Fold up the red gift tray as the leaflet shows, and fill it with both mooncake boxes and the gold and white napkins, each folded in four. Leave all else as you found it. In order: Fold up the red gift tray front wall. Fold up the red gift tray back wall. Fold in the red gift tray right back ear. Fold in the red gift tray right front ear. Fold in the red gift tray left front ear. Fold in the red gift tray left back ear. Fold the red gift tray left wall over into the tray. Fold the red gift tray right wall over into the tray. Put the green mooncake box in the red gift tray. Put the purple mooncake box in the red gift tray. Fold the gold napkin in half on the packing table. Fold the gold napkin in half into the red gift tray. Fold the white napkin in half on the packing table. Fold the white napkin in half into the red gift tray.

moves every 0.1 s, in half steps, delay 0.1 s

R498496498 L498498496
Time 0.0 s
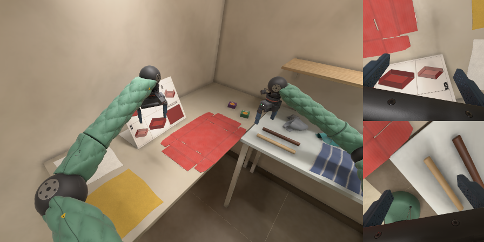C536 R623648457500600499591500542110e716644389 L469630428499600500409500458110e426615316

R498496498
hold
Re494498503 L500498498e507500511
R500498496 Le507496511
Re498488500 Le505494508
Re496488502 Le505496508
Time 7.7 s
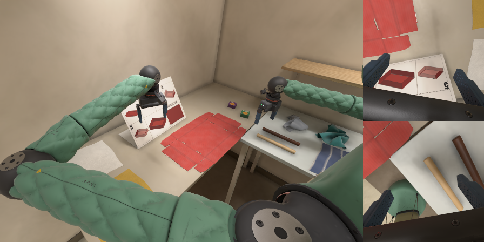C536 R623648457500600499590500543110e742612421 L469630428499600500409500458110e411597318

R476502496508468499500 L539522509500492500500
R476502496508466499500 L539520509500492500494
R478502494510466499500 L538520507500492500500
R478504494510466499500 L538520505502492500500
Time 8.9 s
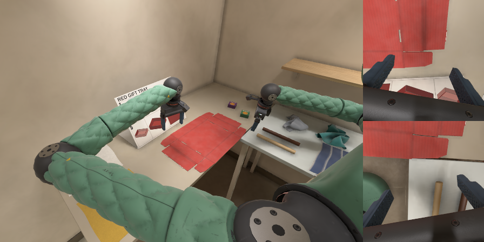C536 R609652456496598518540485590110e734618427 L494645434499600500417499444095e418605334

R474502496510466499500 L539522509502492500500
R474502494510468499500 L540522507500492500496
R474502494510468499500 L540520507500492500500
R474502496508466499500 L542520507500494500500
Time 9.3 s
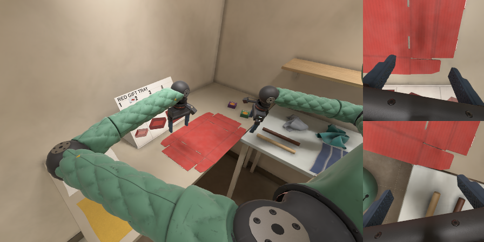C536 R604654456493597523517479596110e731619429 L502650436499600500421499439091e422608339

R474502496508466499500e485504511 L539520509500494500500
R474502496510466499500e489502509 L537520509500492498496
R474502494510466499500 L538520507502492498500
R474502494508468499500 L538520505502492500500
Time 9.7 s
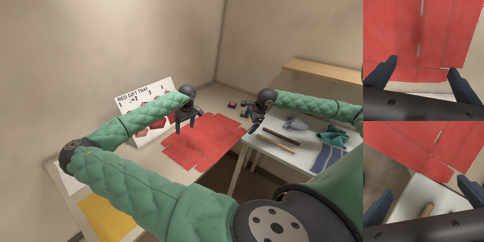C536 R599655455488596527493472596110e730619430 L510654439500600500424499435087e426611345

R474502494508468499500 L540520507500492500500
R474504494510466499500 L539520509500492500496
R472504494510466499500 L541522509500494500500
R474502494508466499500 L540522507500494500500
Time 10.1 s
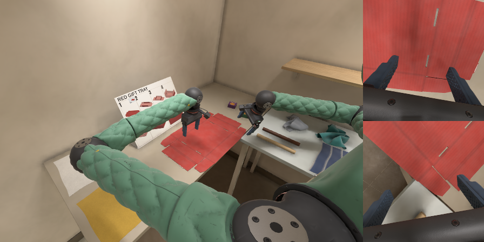C536 R593656455482594529471467590110e728620431 L518659441499600500428499431083e430614351

R475502492508466501500 L538522507500492500500
R475502492510466501500 L535522509502492500497
R474504494510468499500 L531526509502494500507
R472508494510468499500 L526532506
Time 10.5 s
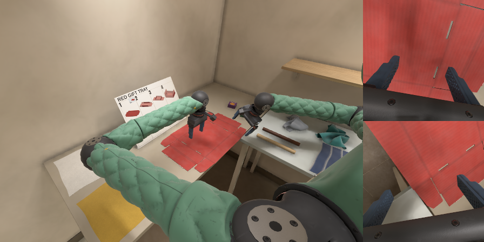C536 R588657454475592530450462578110e727621432 L526664443499600500431499427080e435617356

R470520494508468499500 L516540505
R470532496508468499500 L512544505
R474556498506480498500 L508544505
R482574501502492500500 L504538504
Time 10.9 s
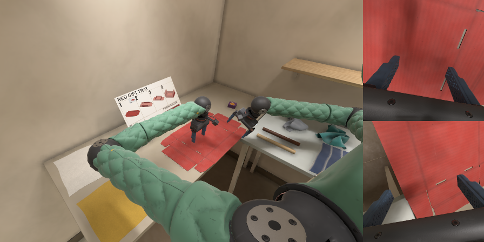C536 R582663454470591529434458562110e724623433 L530673445499600500432499427080e438622358

R490556499 L502526500
L500508498
hold
L498496498
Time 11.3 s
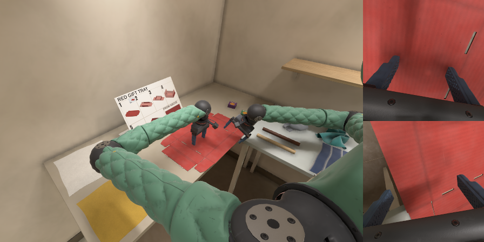C536 R581672454469591529433458561110e723628432 L530678445499600500432499427080e439624358

hold
hold
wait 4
R498494496 L498494496
hold
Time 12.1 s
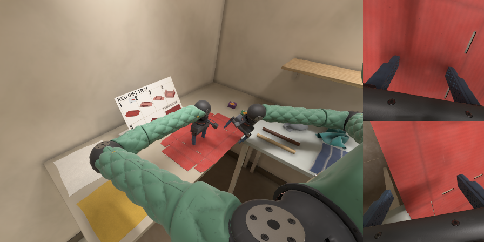C536 R581672454469591529433458561110e723628432 L530678445499600500432499427080e439624358

hold
hold
R498506498 L500500496
R496514500 L498504496
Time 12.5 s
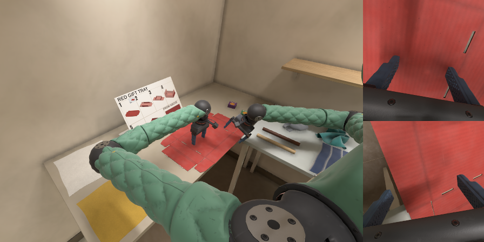C536 R581672454469591529433458561110e723628432 L530677445499600500432499427080e439624358

R496518500 L498508496
R494514502 L498508498
R494510502 L500506498
R494506502 L500506498
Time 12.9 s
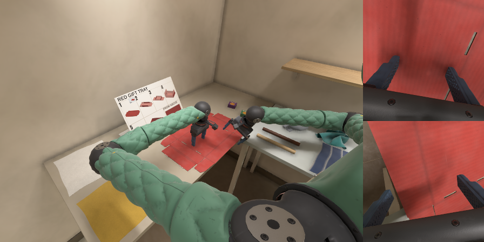C536 R580675454469591529433458561110e722630432 L530679445499600500432499427080e439625358

L500506496
R498498500 L498506498
L498506498
hold
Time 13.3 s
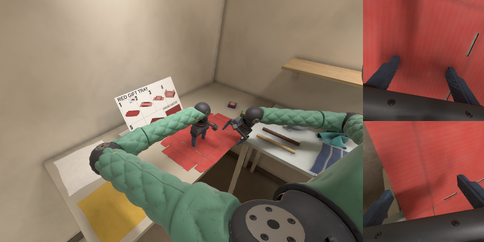C536 R579676455469591529433458561110e722630432 L530680445499600500432500427080e439626358

hold
hold
R494500503
R489500507
R490496505
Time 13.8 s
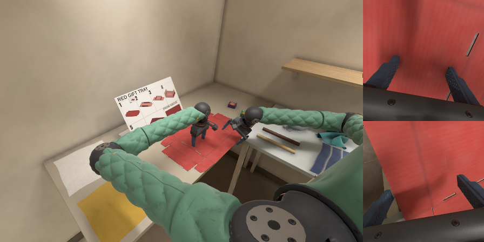C536 R578677456469591529433458561110e721631432 L530680445499600500432500427080e439626358

R496488502
R496482500
R496478500e493492507 L500506496500500500500
R494476500e491490509
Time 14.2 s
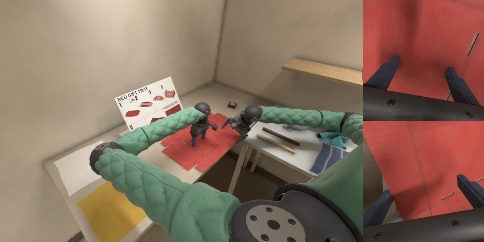C536 R578675456470591529433458562110e720631433 L530680445499600500432500427080e439626358

R494474502
R492472501
R490470503
R488472505
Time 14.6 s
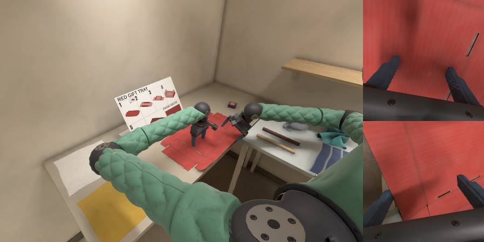C536 R577671457470591529433458561110e719628434 L530680445500600501432500426080e439626357

R485472507
R485474509
R483476511
R483480511
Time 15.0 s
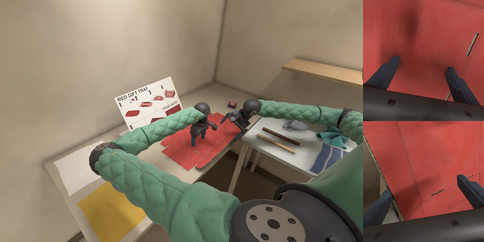C536 R575667459470591529433459561110e717627436 L530680445500600501432500426080e439626357

R483482511
R481482512
R481486510
R483488511
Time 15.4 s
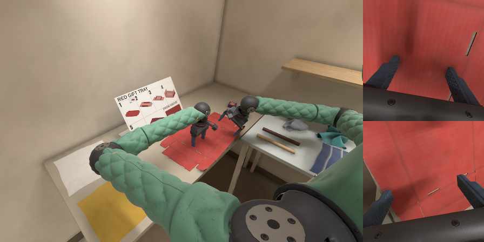C536 R572664462470591529433458561110e714627438 L530680445499600500432500427080e439626358

R485490511
R485490511
R485492511
R485494511
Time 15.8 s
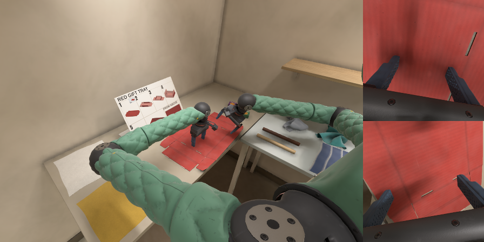C536 R569663464469591529433458561110e711627440 L530680445499600500432500427080e439626358

R485496511
R485496511
R487496511
R487498509
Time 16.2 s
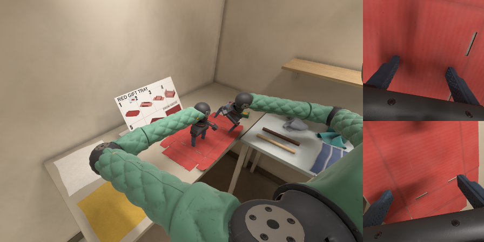C536 R566663467469591529433458562110e708628441 L530680445499600500432500427080e439626358

R490500505
R492500501
hold
hold
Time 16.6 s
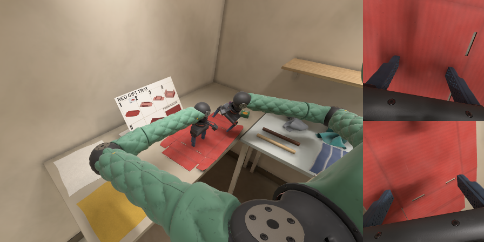C536 R564663468469591529433458561110e706628442 L530680445499600500432500427080e439626358

hold
R512498481504498504490
R521500466509498509481 L500508496
R528500456511496513500 L500510496
R524500456511496513471
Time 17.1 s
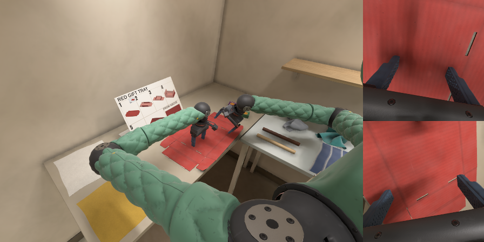C536 R567663464465588532434453559100e710629440 L530680445499600500432500427080e439626358

R524500454511496513500 L500512496
R524502452511496511491 L500514496
R524502454509496511500
R524504458509496511494 L500516496
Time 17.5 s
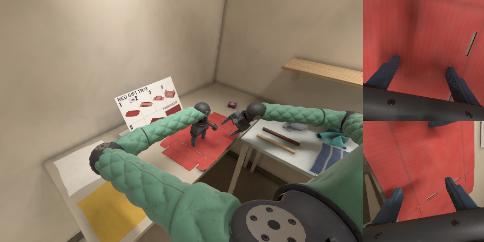C536 R572664455457582537437443553072e720629433 L530680445499600500432500427080e439626358

R523514464509496511500 L500518496
R519524469507496509500
R514538477
R507542487
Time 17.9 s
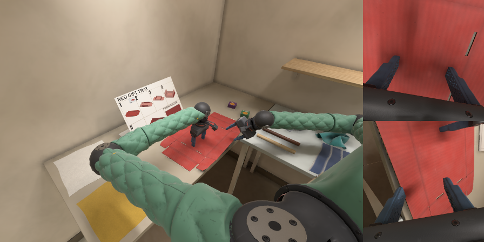C536 R577668448451577541440436548066e729630427 L530680445499600500432500427080e439626358

R498530498
R490514505
R485500509
R487496509
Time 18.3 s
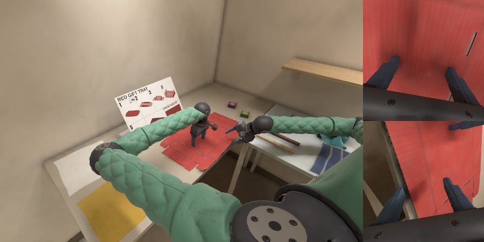C536 R576674448451577541440436548066e729633425 L530680445499600500432500427080e439626358

R492496505
hold
hold
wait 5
R496492500
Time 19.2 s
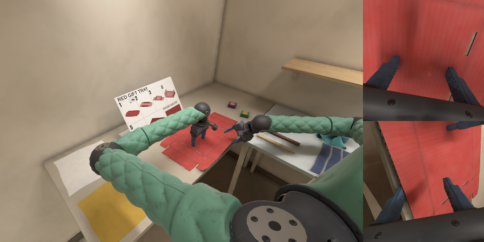C536 R575673450451577540440436548066e728633426 L530680445499600500432500427080e439626358

R494486502e491494509
R492484503
R492484503
R490482505
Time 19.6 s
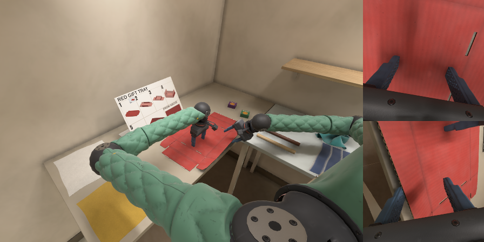C536 R574672450451577540440436548067e727632427 L530680445499600500432500427080e439626358

R487480507
R487482509
R485482509
R483482511
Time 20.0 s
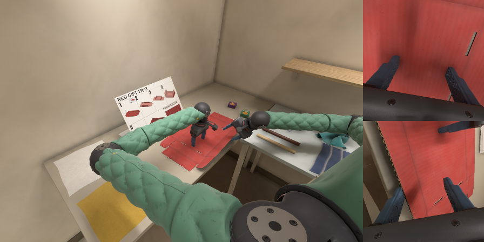C536 R573669451451577540440437548067e725632429 L530680445499600500432500426080e439626358

R483484511
R487488507
hold
hold
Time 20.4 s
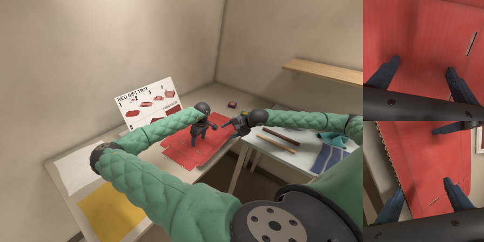C536 R571667453451577540440437548067e723632431 L530680445499600500432500426080e439626358

hold
R492492503
R487488507
R483486511
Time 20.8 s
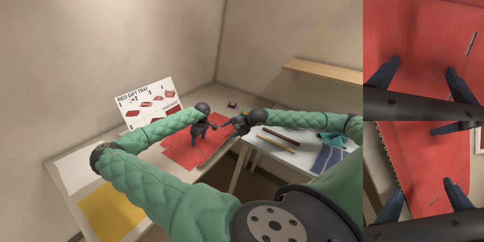C536 R570666454451577540439437548067e722632431 L530680445499600500432500426080e439626358

R481486510
R481488512
R481488512
R479490512
